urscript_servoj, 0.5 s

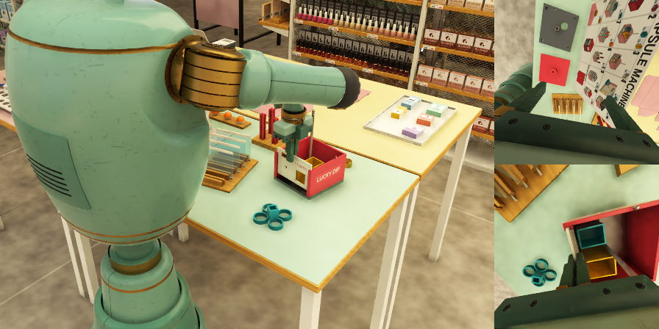R joints 78 21 -103 76 -124 81 -43, 495 -118 106, 0 0 -100, 98 -20 0, 3. L joints 113 67 -108 104 131 -106 -21, 437 374 341, 0 0 -100, 100 0 0, 110. Torso joints 416. Base. Camera -552 -787 831, 67 53 -52, 62 -78 0
servoj([1.3547, 0.3746, -1.7995, 1.3275, -2.1640, 1.4106, -0.7510]) # right
rq_move(248) # right
servoj([1.9751, 1.1722, -1.8913, 1.8176, 2.2832, -1.8547, -0.3613]) # left
rq_move(0) # left
set_torso([0.416])
set_base([0.000, 0.000, 0.0000])

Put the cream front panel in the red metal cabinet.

servoj([1.3169, 0.3521, -1.8022, 1.2738, -2.1677, 1.3751, -0.7572]) # right
rq_move(254) # right
servoj([1.9737, 1.1700, -1.8912, 1.8137, 2.2832, -1.8539, -0.3634]) # left
